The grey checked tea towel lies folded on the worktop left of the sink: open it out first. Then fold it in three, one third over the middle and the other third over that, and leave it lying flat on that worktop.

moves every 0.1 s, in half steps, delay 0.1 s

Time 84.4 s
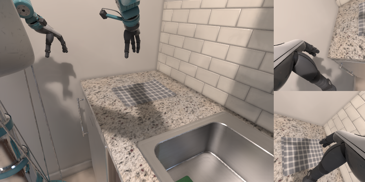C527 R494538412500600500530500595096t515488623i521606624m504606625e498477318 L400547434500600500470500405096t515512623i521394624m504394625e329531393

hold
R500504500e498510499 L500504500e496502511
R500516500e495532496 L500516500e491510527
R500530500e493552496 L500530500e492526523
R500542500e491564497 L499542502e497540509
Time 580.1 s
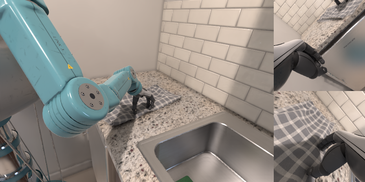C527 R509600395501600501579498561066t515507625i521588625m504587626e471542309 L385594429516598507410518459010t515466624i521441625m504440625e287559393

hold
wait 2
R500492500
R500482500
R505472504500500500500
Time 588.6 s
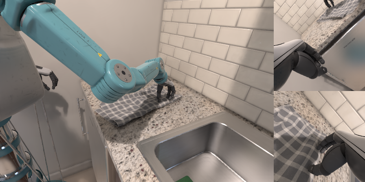C527 R538597417501600501582499557050t515515624i521579625m504579626e484541338 L385594429516598507410518459010t515466624i521441625m504440625e287559393

R490466499499500502500
R482460498
R464456494497502503500
R442456489497502503500
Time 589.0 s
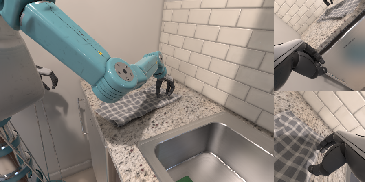C527 R535589417500600500582500557050t515515624i521579625m504580626e485540336 L385594429516598507410518459010t515466624i521441625m504440625e287559393

R425456483496502505500
R415456482496502505500
R410462480496502505500
R406474477496504507500
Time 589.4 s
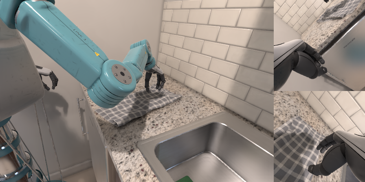C527 R522581414498600498583503556050t515515624i521579625m504580626e485539330 L385594429516598507410518459010t515466624i521441625m504440625e287559393

R403488474496504507500
R401500473496504507500
R401506473496504507500
R402508471496504507500
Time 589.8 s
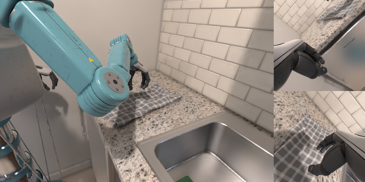C527 R499577408493600496584508553050t515515624i521579625m504580626e481542325 L385594429516598507410518459010t515466624i521441625m504440625e287559393

R402506471496504507500e475518487
R401506473496504507500
R409506476496504505500
R419504477496504505500
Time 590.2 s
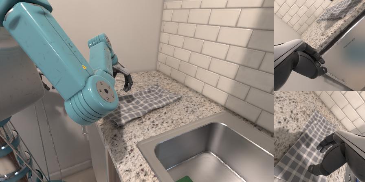C527 R478579402489599494586513550050t515515624i521579625m504580626e475547322 L385594429516598507410518459010t515466624i521441625m504440625e287559393

R439504482
R456504487499500504500
R477502494
hold
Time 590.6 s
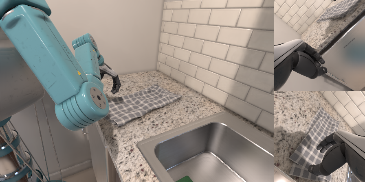C527 R466579398487599493586515549050t515515624i521579625m504580626e469550322 L385594429516598507410518459010t515466624i521441625m504440625e287559393

R498500499
hold
R500500500
R510502508
R522502516501498498500
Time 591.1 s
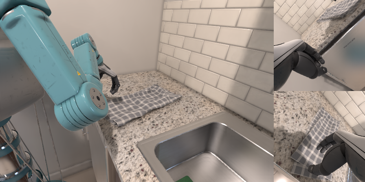C527 R466579398487599493586515549050t515515624i521579625m504580626e469551322 L385594429516598507410518459010t515466624i521441625m504440625e287559393

R544502527501496496500
R564502541504494495500
R580502550504494493500
R588502557505494491500e535482529
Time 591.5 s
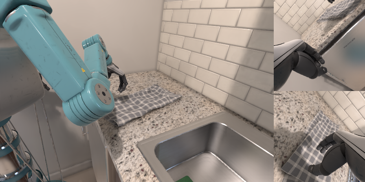C527 R476580405489599493585512552050t515515624i521579625m504580626e472549325 L385594429516598507410518459010t515466624i521441625m504440625e287559393

R592504560507492492500
R594504559507492492500
R593510561505492491500
R591518562504492493500
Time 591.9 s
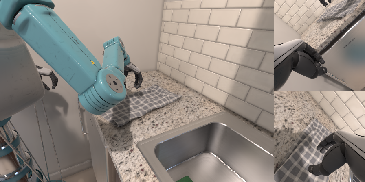C527 R496581418495600497582506556050t515515624i521579625m504580626e479546332 L385594429516598507410518459010t515466624i521441625m504440625e287559393

R586526565504490495500
R586530565503490497500
R583532562503492497500
R576530557505494497500
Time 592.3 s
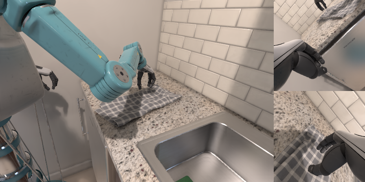C527 R515586431498600498579503562050t515514624i521579625m504580626e482544343 L385594429516598507410518459010t515466624i521441625m504440625e287559393

R560526548503494497500
R543524536
R532522525
R525524521
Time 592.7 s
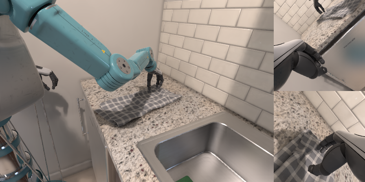C527 R527592440499600499577502564050t515514624i521579625m504580626e483541356 L385594429516598507410518459010t515466624i521441625m504440625e287559393

R521524520
R520522517
R518520515
R518518515
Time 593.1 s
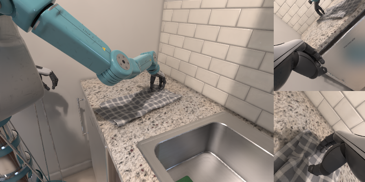C527 R532596444499600499577501564050t515514624i521579625m504580626e482540363 L385594429516598507410518459010t515466624i521441625m504440625e287559393

R518516515
R516516514
R510510508
R503504503
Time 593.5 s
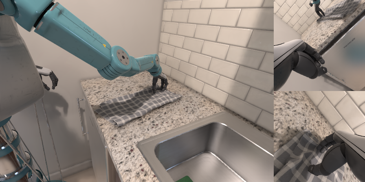C527 R535600447499600499577501564050t515514624i521579625m504580626e481538370 L385594429516598507410518459010t515466624i521441625m504440625e287559393

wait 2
Rm500500499
hold
R500502500
R500504500
R500506500
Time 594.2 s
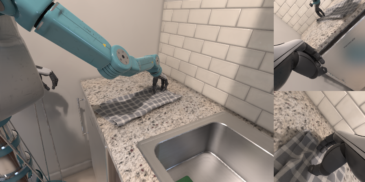C527 R535600447500600499577501564050t515514624i521579625m504579625e480538370 L385594429516598507410518459010t515466624i521441625m504440625e287559393

R500506500m500500501
R500508500
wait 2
Ri501501500m500501500
R504506501
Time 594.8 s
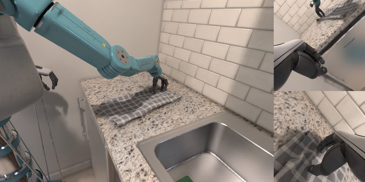C527 R536601447500600500577500564049t515514624i521578625m504578625e480538371 L384594429516598507410518459010t515466624i521441625m504440625e287559393

R510508508m500502500
R515506511i500502501m500502501
R517506512i500503501m500503501
R517508512
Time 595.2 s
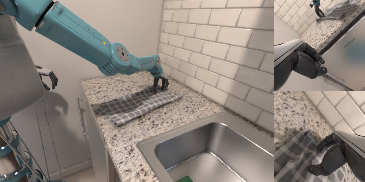C527 R537601449500600500577500564049t515514624i521578625m504578625e480536374 L384594429516598507410518459010t515466624i521441625m504440625e287559393

R515508511i500503500
R510508508
Ri500504500
hold
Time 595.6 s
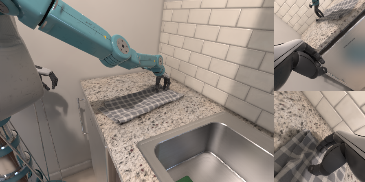C527 R540600451500600500577500564050t515514624i521578625m504579625e480530381 L384594429516598507410518459010t515466624i521441625m504440625e287559393

hold
hold
R500492500499498502500m499503500
R499480497
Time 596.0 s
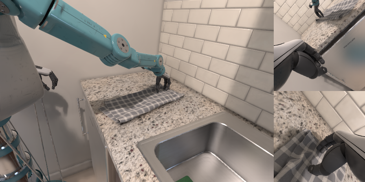C527 R541600451500600500576500564050t515514624i521579625m504579625e480530382 L384594429516598507410518459010t515466624i521441625m504440625e287559393

R496468494m500501500
R489460488500502500500i500499500m500499500
R476448477501502498500i500498500m501498500
R461442466501502498500
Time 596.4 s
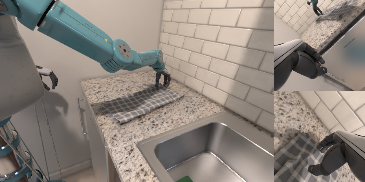C527 R539593450500600500576500564052t515514624i521581626m504581625e482534375 L385594429516598507410518459010t515466624i521441625m504440625e287559393

R441448451499504502500
R425460441499506504500i500499500
R416470436496506505500
R412472435496506507500
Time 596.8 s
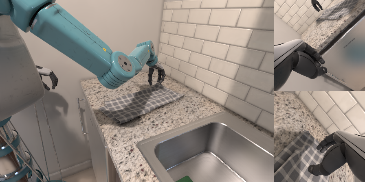C527 R528584441500600500578500562051t515514624i521580626m504580625e484540357 L385594429516598507410518459010t515466624i521441625m504440625e287559393

R412474437496506507500
R412476437496504507500
R412482437496506507500
R410492436494506506500
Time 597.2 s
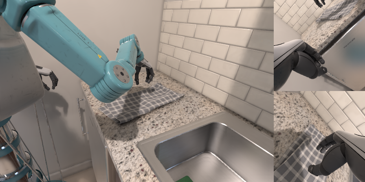C527 R507577425497600498581504559051t515514624i521579626m504580625e483543342 L385594429516598507410518459010t515466624i521441625m504440625e287559393

R407502437493506508500e482510454
R407508437495508509500e479512457
R407510437495508509500
R409510438495508509500
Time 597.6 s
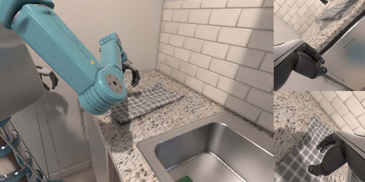C527 R487578412492600495583509554051t515514624i521579626m504580625e479545331 L385594429516598507410518459010t515466624i521441625m504440625e287559393

R414510442494508506500
R420510448494506506500
R439508461496504505500
R460506474
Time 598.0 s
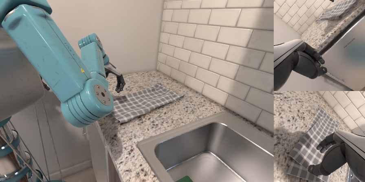C527 R470579400488599493585514550051t515514624i521579626m504580625e472549323 L385594429516598507410518459010t515466624i521441625m504440625e287559393

R479504487497502503500
hold
hold
R500500500500500500500
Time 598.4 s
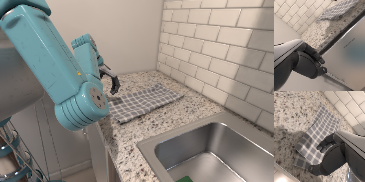C527 R466580397486599492586516549051t515514624i521579626m504580625e469550321 L385594429516598507410518459010t515466624i521441625m504440625e287559393

R500500500
R499500502t500498500i500502500m500502500 Lt500503500i500497500m500498500
R492494510500498500500t500492500i500508500m500508500 Lt500508500i500492500m500492500
R485484520499496502500t500487500i500513500m500513500 Lt500513500i500487500m500487500
R474474533499494502500t500487500i500512500m500512500 Lt500517500i500483500m500485500
R462466544499492504500e521502577 Lm500487500
